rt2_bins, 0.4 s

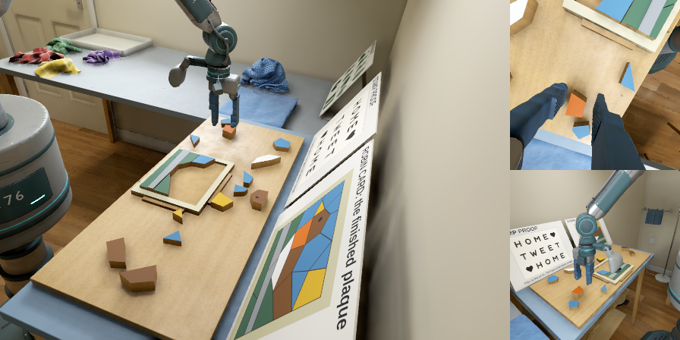R 322 520 84, 0 -1 -100, -93 -36 0, 46. Camera 887 -199 554, -41 71 -58, 83 55 9

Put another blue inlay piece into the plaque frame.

0 119 158 129 128 127 55 126
